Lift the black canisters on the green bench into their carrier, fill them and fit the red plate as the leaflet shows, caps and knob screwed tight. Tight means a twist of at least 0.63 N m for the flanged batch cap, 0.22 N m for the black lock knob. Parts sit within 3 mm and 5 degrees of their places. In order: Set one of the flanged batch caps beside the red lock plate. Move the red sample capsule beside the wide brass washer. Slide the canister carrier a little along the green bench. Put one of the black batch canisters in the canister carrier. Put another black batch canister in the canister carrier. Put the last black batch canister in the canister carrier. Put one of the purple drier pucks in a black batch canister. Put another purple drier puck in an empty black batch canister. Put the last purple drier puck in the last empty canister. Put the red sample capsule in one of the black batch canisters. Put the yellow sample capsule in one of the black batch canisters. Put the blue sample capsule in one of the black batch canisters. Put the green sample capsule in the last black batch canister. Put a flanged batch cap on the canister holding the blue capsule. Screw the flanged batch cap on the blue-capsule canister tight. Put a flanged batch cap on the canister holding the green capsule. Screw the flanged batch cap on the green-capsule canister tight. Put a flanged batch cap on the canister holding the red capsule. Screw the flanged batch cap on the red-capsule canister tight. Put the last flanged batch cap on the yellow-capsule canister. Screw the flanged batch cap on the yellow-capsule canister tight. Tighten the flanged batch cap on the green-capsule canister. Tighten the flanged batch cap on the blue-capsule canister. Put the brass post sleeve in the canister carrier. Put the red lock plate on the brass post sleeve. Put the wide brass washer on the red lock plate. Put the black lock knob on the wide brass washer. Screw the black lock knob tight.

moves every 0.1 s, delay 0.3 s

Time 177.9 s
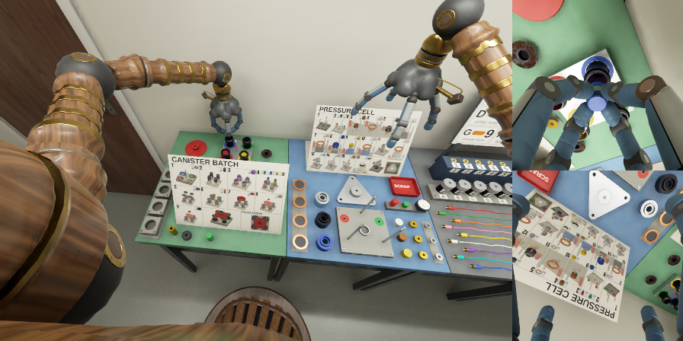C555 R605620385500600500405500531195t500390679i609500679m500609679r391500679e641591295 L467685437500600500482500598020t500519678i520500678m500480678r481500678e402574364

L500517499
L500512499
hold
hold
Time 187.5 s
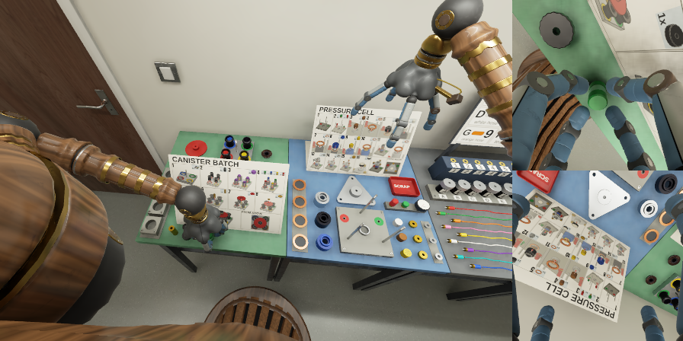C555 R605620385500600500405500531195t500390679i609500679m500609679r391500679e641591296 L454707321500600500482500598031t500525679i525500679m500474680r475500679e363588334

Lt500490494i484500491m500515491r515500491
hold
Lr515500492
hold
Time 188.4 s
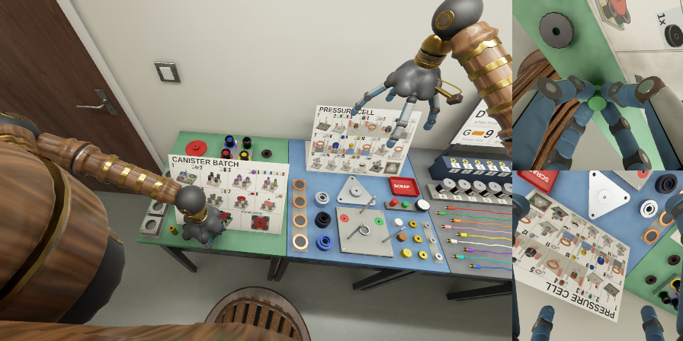C555 R605620385500600500405500531195t500390679i609500679m500609679r391500679e641590296 L454706321500600500482500598019t500519678i520500679m500480679r481500679e363586335

L507449514
L508449517
L508454518
L505472512499500501500
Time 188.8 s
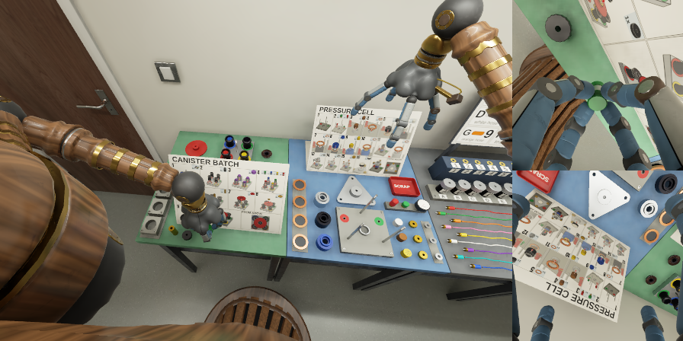C555 R605620385500600500405500531195t500390679i609500679m500609679r391500679e641590296 L456688326500600500482500598019t500519678i520500679m500480679r481500679e363571337

hold
hold
hold
hold
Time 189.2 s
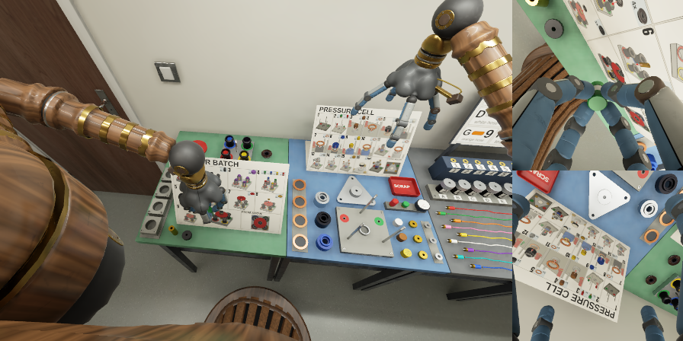C555 R605620385500600500405500531195t500390679i609500679m500609679r391500679e641590296 L459672332499600499482500598019t500519678i520500679m500480679r481500679e365559340

L508484507
L516469516
L520462522
L522459526
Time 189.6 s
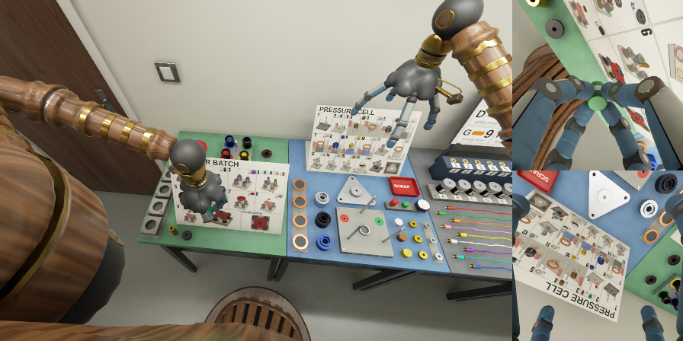C555 R605620385500600500405500531195t500390679i609500679m500609679r391500679e641590296 L459672332499600499482501598019t500519678i520500679m500480679r481500679e366557341

L522458529
L521460531
L520463534500500499500
L520465537e518484509
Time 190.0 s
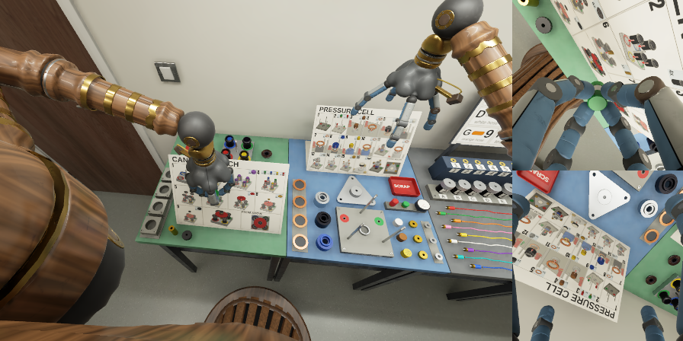C555 R605620385500600500405500531195t500390679i609500679m500609679r391500679e641590296 L468655343499600499482500598019t500519678i520500679m500480679r481500679e372544345

L519469541e519486511
L518474545e519492512
L516481548e520500514
L514488549501500500500e520504515
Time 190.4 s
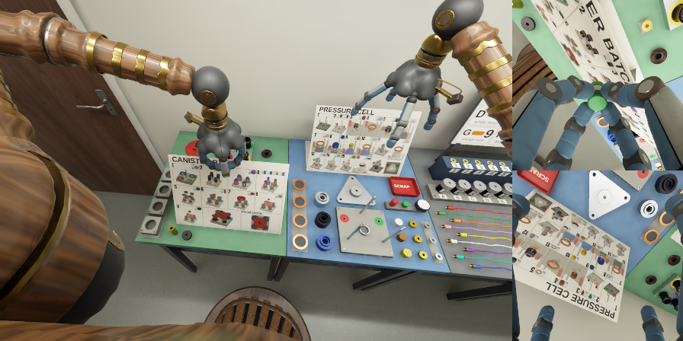C555 R605620385500600500405500531195t500390679i609500679m500609679r391500679e641590296 L477639360500600499482501598019t500519678i520500679m500480679r481500679e379536348

L512496551e521508516
L509504551e522513517
L507513550e520519517
L505521548e521523517
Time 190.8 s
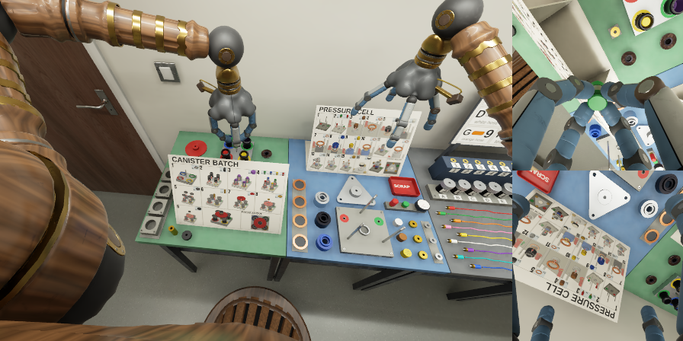C555 R605620385500600500405500531195t500390679i609500679m500609679r391500679e641590295 L483632382500600499482501598019t500519679i520500679m500480679r481500679e387536354

L504528545e521525516
L502533541e521528515
L501538538e520529513
L500542534t500491495i485499492m499513493r515502491e520533512
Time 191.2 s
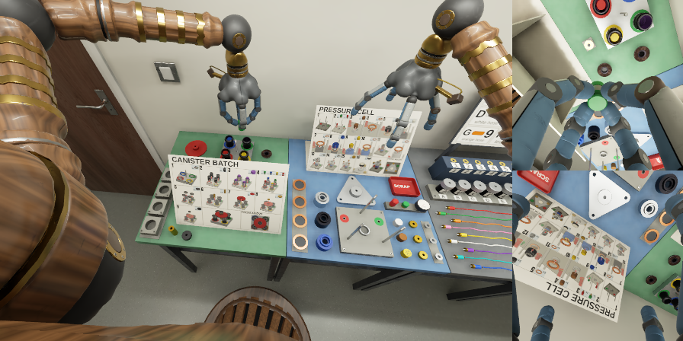C555 R605620385500600500405500531195t500390679i609500679m500609679r391500679e641590295 L487639404500600498482502598019t500519679i520500679m500480679r481500679e396545361

L501544530e521535511
L501546527503500500500e521533510
L500549524e522535508
L501549520e522536506
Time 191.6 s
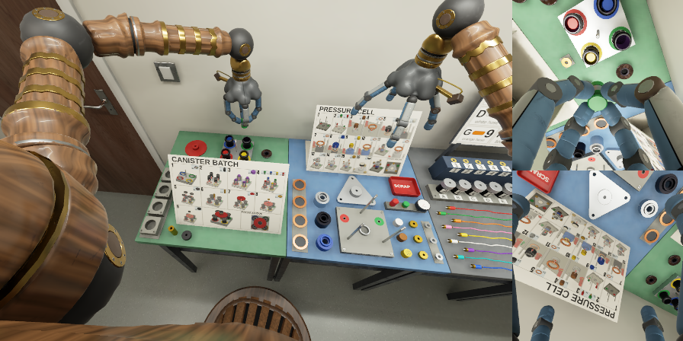C555 R605620385500600500405500531195t500390679i609500679m500609679r391500679e641590295 L487656421500600498482502598019t500519678i519500679m500480679r481500679e405559366

L501544515e522532505
L501535510e517526502
L501520503e512517502
L500507499e505507500
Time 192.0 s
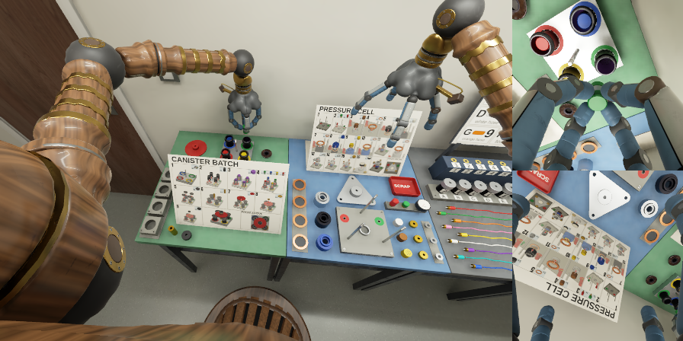C555 R605620384500600500405500531195t500390679i609500679m500609679r391500679e641590295 L488677432500600499482501598019t500519678i519500679m500480679r481500679e413573368

Le505503501
hold
L500501499
L500509499
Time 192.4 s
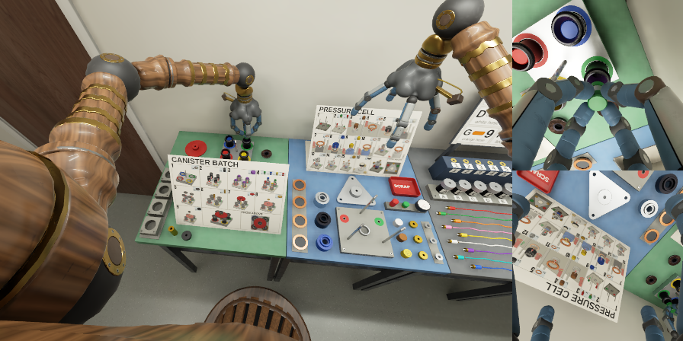C555 R605620384500600500405500531195t500390679i609500679m500609679r391500679e641590295 L488685434500600500482500598019t500519678i519500679m500480679r481500679e415576368

L500516498
L500518498i485501492r515501492
L499515499
L500508498
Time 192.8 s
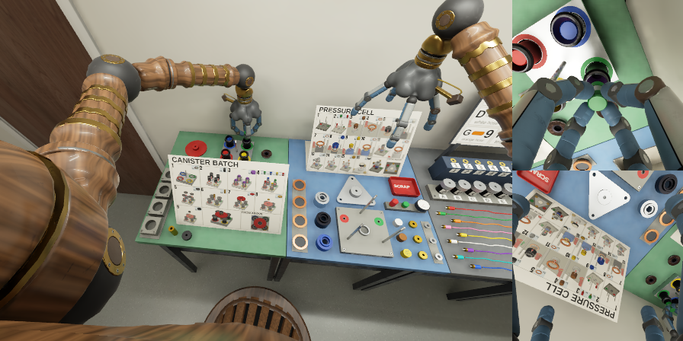C555 R605621385500600500405500531195t500390679i609500679m500609679r391500679e641591295 L488688434500600500482500598019t500519678i519500679m500480679r481500679e416579368

hold
hold
hold
Lt500493496i488500494m500509495r511501494
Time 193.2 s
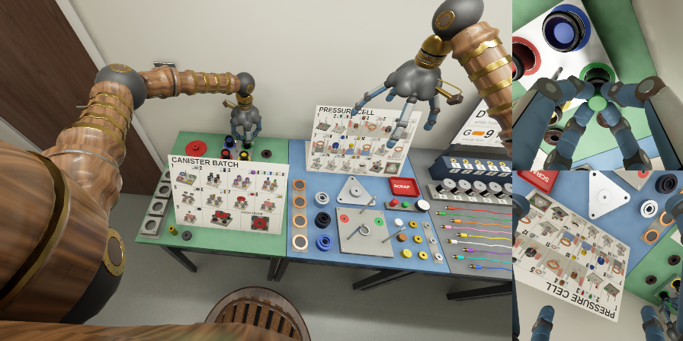C555 R605621384500600500405500531195t500390679i609500679m500609679r391500679e641591295 L488694434500600500482500598019t500519678i519500679m500480679r481500679e417582368

Lt500498499i496500498m500503499r504500498
Lt500501500i501500500m500499500r499500500
Lt500501500i501500500m500499500r499500500
Lt500502500i502500500m500498500r499500500
Lt500502500i502500500m500498500r498500500
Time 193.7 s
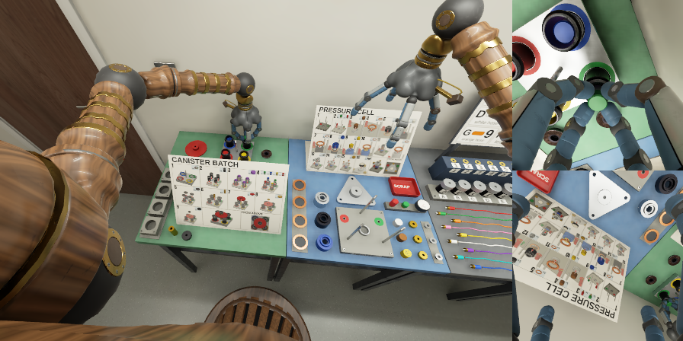C555 R605621384500600500405500531195t500390679i609500679m500609679r391500679e641591295 L488694434500600501482499598021t500520679i520500679m500480679r480500679e417582368

Lt500504500i504500500m500496500r496500500
Lt500503500
hold
hold
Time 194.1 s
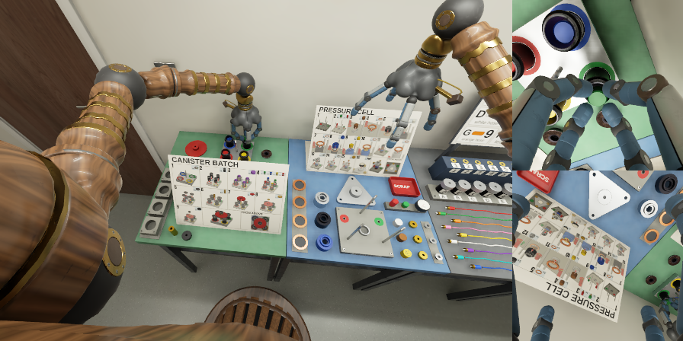C555 R605621384500600500405500531195t500390679i609500679m500609679r391500679e641591295 L488694434500600501482499598027t500523679i523500679m500477679r477500679e417582368

Lt500502500i503500500m500498500r498500500
L499497499t500505500i504500500m500496500r496500500
L499494499t500504500i504500500
L500492499r497500500e505496502
L501491498
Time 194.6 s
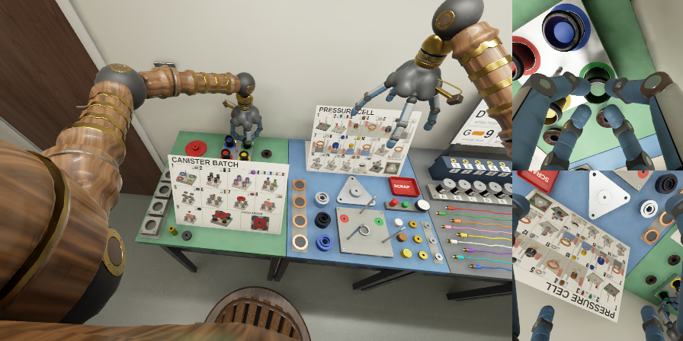C555 R605621384500600500405500531195t500390679i609500679m500609679r391500679e641591295 L488693434500600501482499598035t500527679i527500679m500473679r473500679e416582368

hold
L499497499
hold
hold
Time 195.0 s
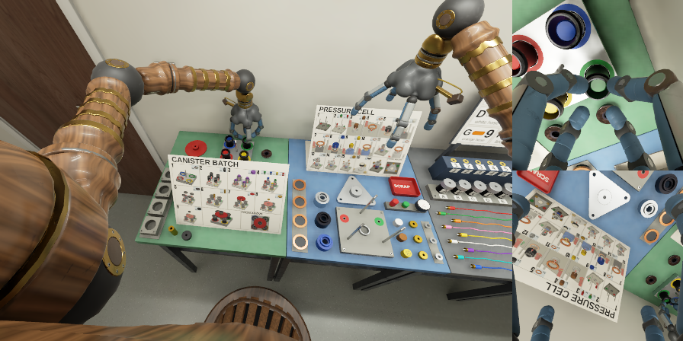C555 R605620385500600500405500531195t500390679i609500679m500609679r391500679e641590295 L488690434500600501482499598039t500529679i530500679m500471679r470500679e416579368

L500499499
hold
L504500500
L511503502
L516504503
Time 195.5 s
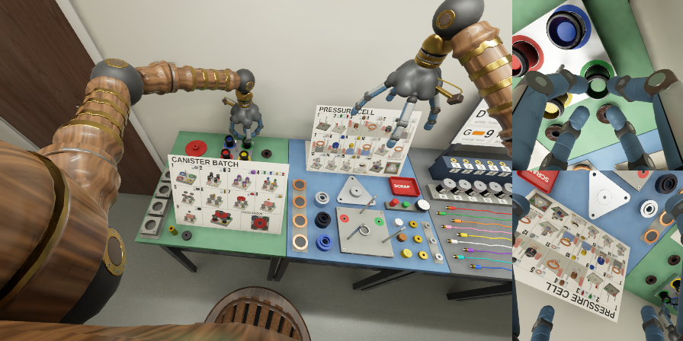C555 R605620384500600500405500531195t500390679i609500679m500609679r391500679e641590295 L488690434500600501482499598039t500529679i530500679m500471679r470500679e416579368

L517504503
L513506501500500499500
L505510500
L500510499
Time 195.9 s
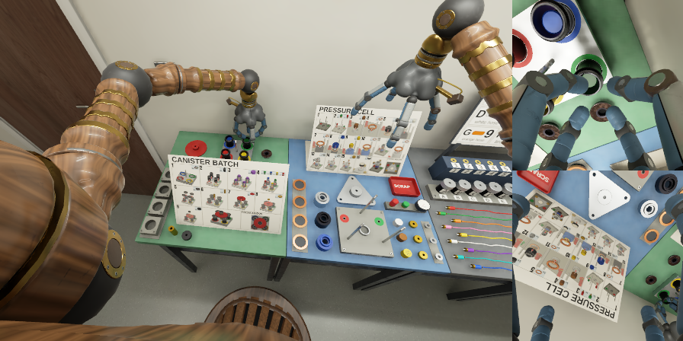C555 R605620385500600500405500531195t500390679i609500679m500609679r391500679e641590295 L494692436500600500482500598039t500529679i530500679m500471679r470500679e422582369

L499506498
L499502499
hold
L501501498500500500500i502500501e508501501
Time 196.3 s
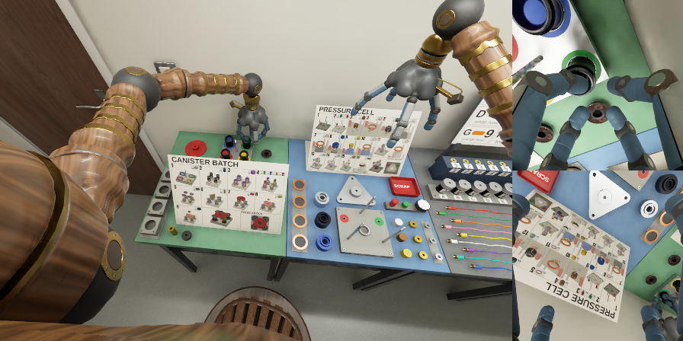C555 R605620384500600500405500531195t500390679i609500679m500609679r391500679e641590295 L496696436501600500482500598039t500529679i529500678m500471679r470500679e424585369

L502501496
hold
L501501497i503499502
L500500497i504498502
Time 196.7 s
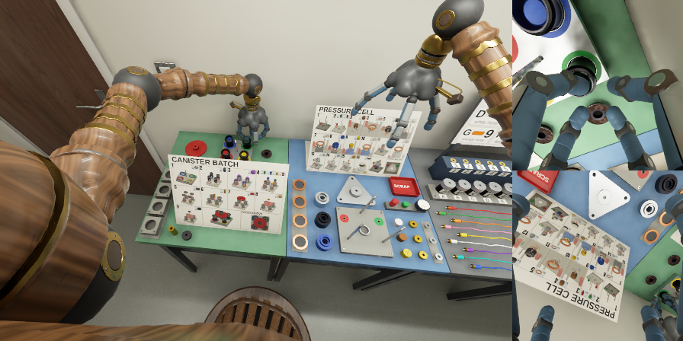C555 R605620385500600500405500531195t500390679i609500679m500609679r391500679e641591295 L496696436500600500482500598039t500530679i528501678m500471679r470500679e425584370

L500498497
L500494498i504498502
L500487498
L491484498i499500500
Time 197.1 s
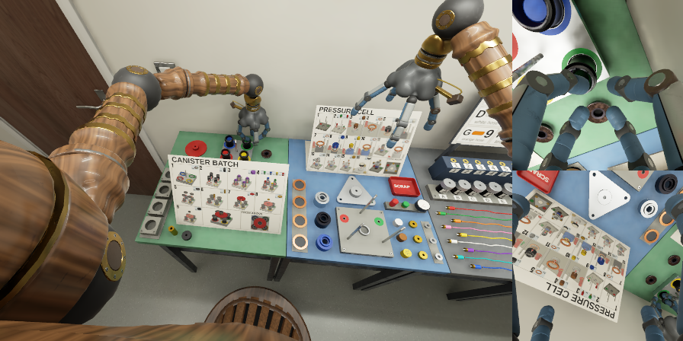C555 R605620385500600500405500531195t500390679i609500679m500609679r391500679e641591295 L496696435500600500482500598039t500530679i530500679m500471679r470500679e425584369

L476487496i498501499
L474492496e482495496
L486497497
hold
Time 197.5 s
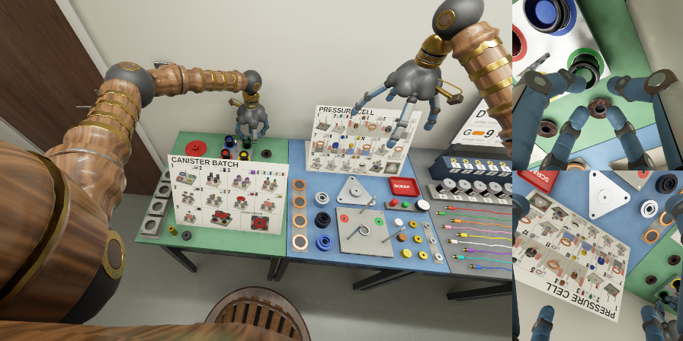C555 R605620384500600500405500531195t500390679i609500679m500609679r391500679e641591295 L491691434500600500482500598039t500530679i531499680m500471679r470500679e418581369

hold
L501499499
L506493498500498500500
L515483498500495500500
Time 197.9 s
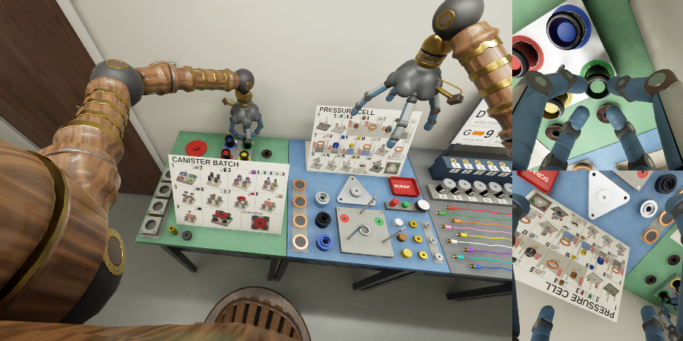C555 R605620385500600500405500531195t500390679i609500679m500609679r391500679e641591295 L488690434501600500482500598039t500530679i530500679m500471679r470500679e416580368

L526482495500490501500t500505500i505500500m500494500r495500500
L534491490500484501500t500511500i510500500m500489500r489500500e529497507
L538507485500479500500t500511500i510500500m500489500r489500500e532506506
L537521482500476500500i507500500e532516503
